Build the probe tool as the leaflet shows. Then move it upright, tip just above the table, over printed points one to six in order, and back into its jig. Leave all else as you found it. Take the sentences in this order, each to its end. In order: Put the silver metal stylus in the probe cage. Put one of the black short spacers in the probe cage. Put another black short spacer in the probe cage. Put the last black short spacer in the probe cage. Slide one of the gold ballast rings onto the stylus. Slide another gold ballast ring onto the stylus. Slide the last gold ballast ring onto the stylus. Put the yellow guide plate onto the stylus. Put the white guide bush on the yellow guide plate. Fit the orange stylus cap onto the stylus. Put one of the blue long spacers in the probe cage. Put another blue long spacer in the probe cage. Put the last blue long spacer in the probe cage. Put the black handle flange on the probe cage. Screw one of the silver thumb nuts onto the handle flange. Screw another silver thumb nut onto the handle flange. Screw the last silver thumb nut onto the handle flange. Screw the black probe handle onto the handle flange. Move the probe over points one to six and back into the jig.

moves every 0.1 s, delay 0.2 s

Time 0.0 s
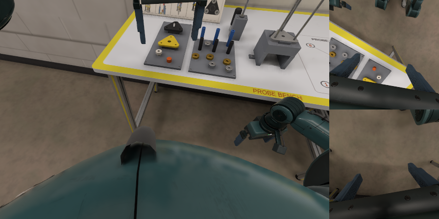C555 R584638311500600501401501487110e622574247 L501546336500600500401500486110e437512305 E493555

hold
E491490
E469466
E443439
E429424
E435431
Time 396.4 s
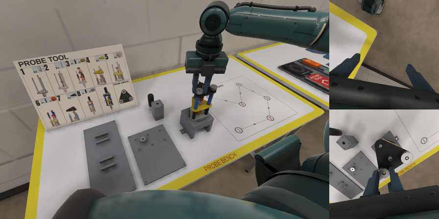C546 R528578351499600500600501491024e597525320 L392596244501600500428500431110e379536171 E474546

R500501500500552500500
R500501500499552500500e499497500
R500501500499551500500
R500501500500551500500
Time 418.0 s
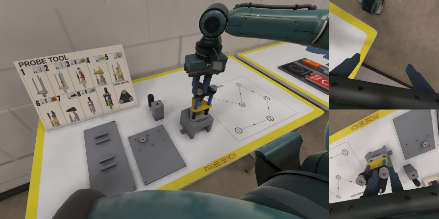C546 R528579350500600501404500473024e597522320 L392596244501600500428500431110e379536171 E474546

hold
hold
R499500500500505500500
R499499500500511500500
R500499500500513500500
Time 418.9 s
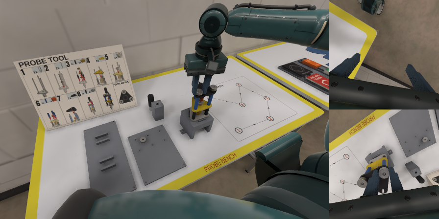C546 R528579350500600500401500486024e597523320 L392597244501600500428500431110e379536171 E474546

R500500500500514500500
R500499500500514500500
R500499500500514500500
R500499500500514500500
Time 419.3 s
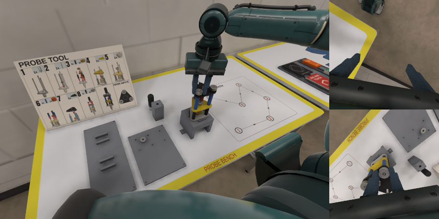C546 R528579350500600500400500506024e597523320 L392597244501600500428500431110e379536171 E474546

R500499500500514500500
R500499500500514500500
R500500500500513500500
R500500500500509500500
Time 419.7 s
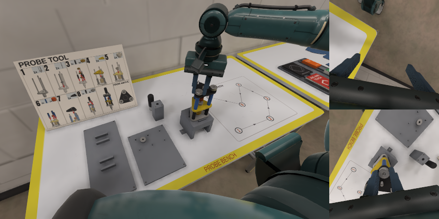C546 R528579350500600500403500526024e597523320 L392597244501600500428500431110e379536171 E474546

hold
hold
R500500500500505500500
R500500500500510500500
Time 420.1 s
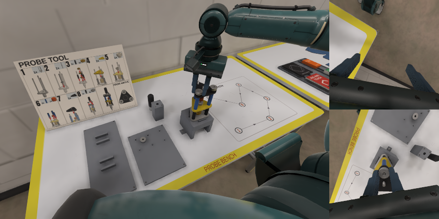C546 R528579350500600500407500538024e597523320 L392597244501600500428500431110e379536171 E474546

R501500500500512500500
R501500500500511500500
R500500500500507500500
hold
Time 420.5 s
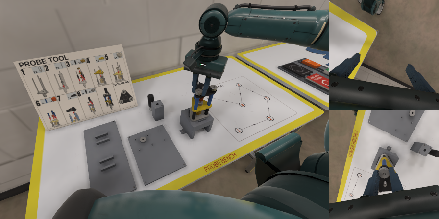C546 R528579350500600500412500547024e597523320 L392597244501600500428500431110e379536171 E474546

hold
R500500500500507500500
R500500500500513500500
R500500500500516500500
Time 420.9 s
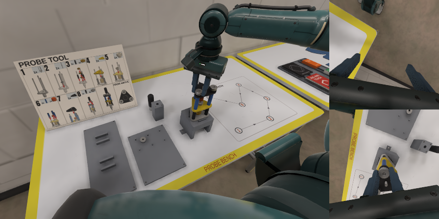C546 R528579350500600500415500552024e597523320 L392597244501600500428500431110e379536171 E474546

R500500500500516500500
R500500500500515500500e500496499
R501500500500515500500
R500500500500516500500
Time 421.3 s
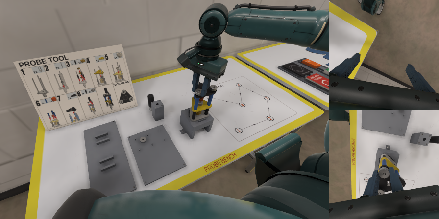C546 R528579350500600500427500568024e597523320 L392597244501600500428500431110e379536171 E474546

R500500500500516500500
R500500500500515500500
R500500500500515500500
R500500500500515500500
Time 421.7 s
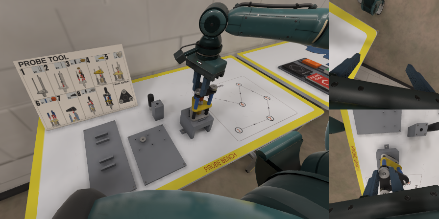C546 R528579350500600500444500583025e597522320 L392596244501600500428500431110e379536171 E474546

R500500500500515500500
R500500500500514500500
R500500500500514500500
R500500500500515500500
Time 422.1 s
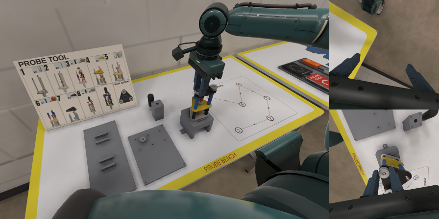C546 R528579350500600500464500593024e597522320 L392596244501600500428500431110e379536171 E474546

R500500500500515500500
R500500500500510500500
hold
hold
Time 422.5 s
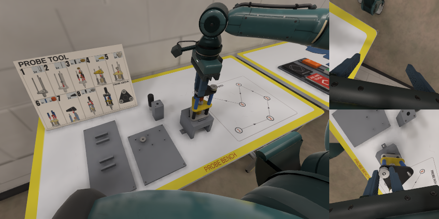C546 R527579351501600500483500599024e597522320 L392596244501600500428500431110e379536171 E474546

R500500500500505500500
R500500500500510500500
R500500500500512500500e500497499
R500500500500511500500
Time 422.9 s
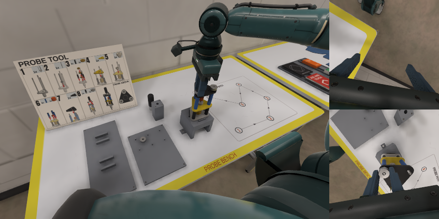C546 R527579351501600500489500599024e597522320 L392596244501600500428500431110e379536171 E474546

R500500500500507500500
hold
hold
R500500500500500500514
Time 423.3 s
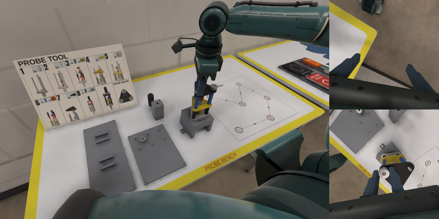C546 R527578351500600500503500600024e597521320 L392596244501600500428500431110e379536171 E474546

R500500500500500500508
hold
hold
hold
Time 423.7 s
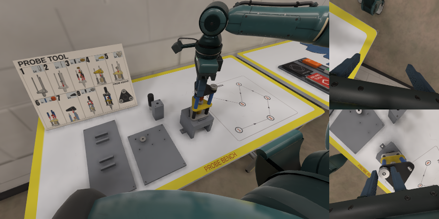C546 R527579351500600500504500600036e597521320 L392596244501600500428500431110e379536171 E474546

hold
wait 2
R500499500
R500497500
R500493500
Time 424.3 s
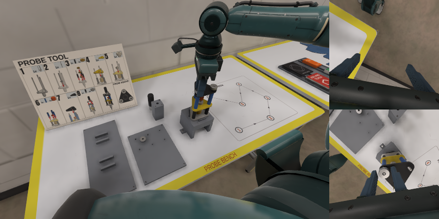C546 R527579351500600500504500600032e597521320 L392596244501600500428500431110e379536171 E474546

R500491500
R498488500
R497486500
R494486498
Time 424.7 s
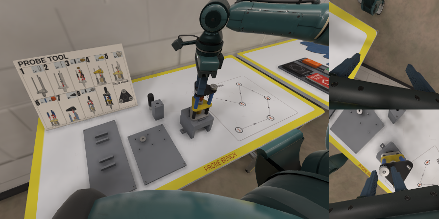C546 R527576351500600500504500600032e597521320 L392596244501600500428500431110e379536171 E474546

R491489497
R488492496
R486496496
R484498496
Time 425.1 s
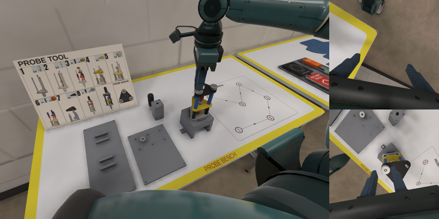C546 R526571350500600500504500600032e595518321 L392596244501600500428500431110e379536171 E474546

R483500496
R482500496
R483500496e487493507
R483500496
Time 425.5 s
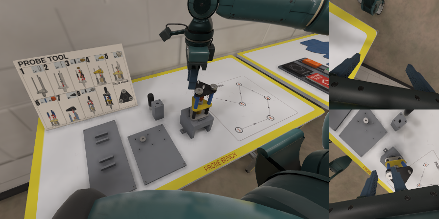C546 R519569348500600500504500600032e590516323 L392596244501600500428500431110e379536171 E474546

R483500496
R484500496
R484499496
R483499495e486486502
